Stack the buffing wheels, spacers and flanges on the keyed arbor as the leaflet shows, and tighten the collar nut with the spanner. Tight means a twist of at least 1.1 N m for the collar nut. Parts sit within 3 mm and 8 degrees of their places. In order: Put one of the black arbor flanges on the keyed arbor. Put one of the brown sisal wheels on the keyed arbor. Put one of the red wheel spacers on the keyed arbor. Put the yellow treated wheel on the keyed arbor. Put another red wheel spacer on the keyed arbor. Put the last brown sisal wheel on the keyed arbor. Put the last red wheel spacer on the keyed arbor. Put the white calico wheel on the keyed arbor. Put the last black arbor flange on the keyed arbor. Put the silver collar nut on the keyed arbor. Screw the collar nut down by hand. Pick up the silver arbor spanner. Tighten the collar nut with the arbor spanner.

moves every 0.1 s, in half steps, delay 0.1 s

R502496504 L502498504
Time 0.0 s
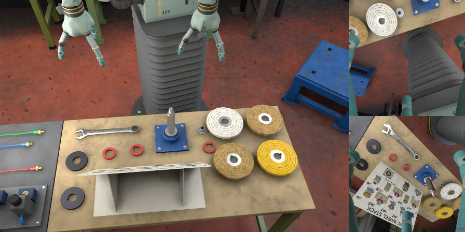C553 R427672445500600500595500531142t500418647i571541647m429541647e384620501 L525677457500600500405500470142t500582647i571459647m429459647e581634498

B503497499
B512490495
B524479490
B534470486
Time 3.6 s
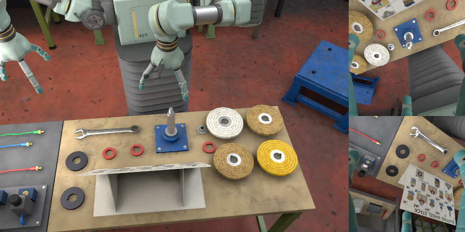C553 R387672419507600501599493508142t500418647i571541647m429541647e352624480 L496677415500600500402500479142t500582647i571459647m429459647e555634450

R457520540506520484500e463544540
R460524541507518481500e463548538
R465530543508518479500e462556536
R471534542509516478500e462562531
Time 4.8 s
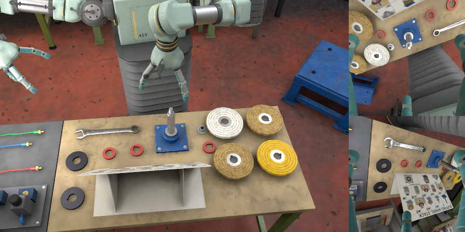C553 R379690434544589510589458484142t500418647i571541647m429541647e335654494 L496677415500600500402500479142t500582647i571459647m429459647e555634450

R551538509516488477500e495576456
R556532506515484480500e497574448
R559526503513482485500e503564441
R560522496510480489500e510554433
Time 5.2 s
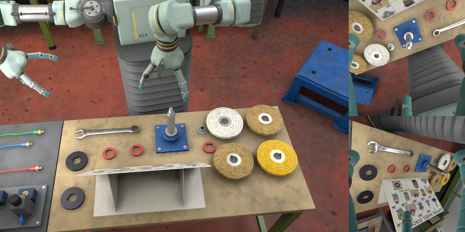C553 R386696436554582521584448485142t500418647i571541647m429541647e334666489 L496677414500600500402500479142t500582647i571459647m429459647e555634450

R557520490506478495500e515542429
R554520483502478499500e518534427
R549520477495476504500e521522428 Le495500498
R542520467488476508500e525512431
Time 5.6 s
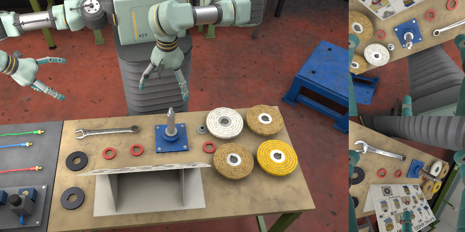C553 R395700434554579530584446493142t500418647i571541647m429541647e336673479 L496677414500600500402500479142t500582647i571459647m429459647e555634450

R536520459484476512500e525498431 Le495502498
R532518451479476517500e531488430
R524516449476478520500e528480438
R517512448475478523500e529474444
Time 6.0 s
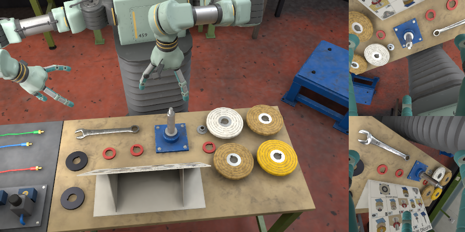C553 R400703427545584530587451508142t500418647i571541647m429541647e339674469 L496677414500600500402500479142t500582647i571459647m429459647e555633450

R513508447474478524500e527470450
R506504448474480525500e527464454
R503498450474482525500e524462462
R497492453474482525500e524458466
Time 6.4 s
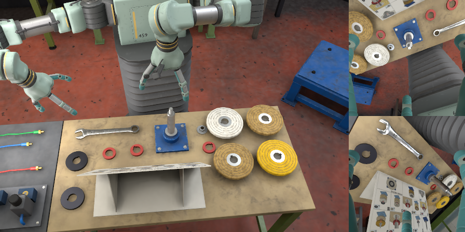C553 R401706418530593522590465524142t500418647i571541647m429541647e343670461 L496677414500600500402500479142t500582647i571459647m429459647e555634450

R495488456476484525500e522458472
R493486461478486524500e523458474
R492484464480488523500e519460480
R492484469482488522500e518462482
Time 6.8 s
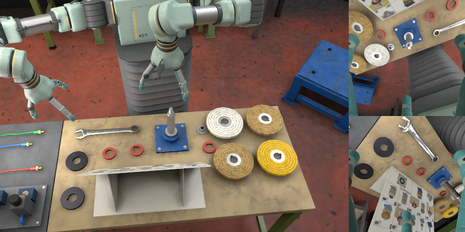C553 R400704411517598512591480535142t500418647i571541647m429541647e347663457 L496677414500600500402500479142t500582647i571459647m429459647e555633450

R489482472483490519500e517466485
R491482476486492518500e515470489
R491482480487494515500e512474492
R492484484491496513500e510478493
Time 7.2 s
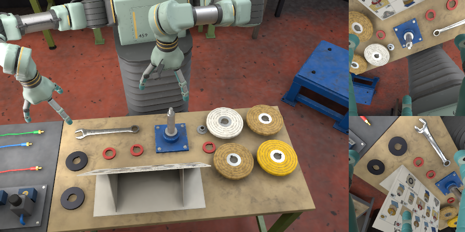C553 R398702406506600504591493541142t500418647i571541647m429541647e349658455 L496677414500600500402500479142t500582647i571459647m429459647e555633450

R493488490494496510500e508482494
R496490495495496507500
hold
hold
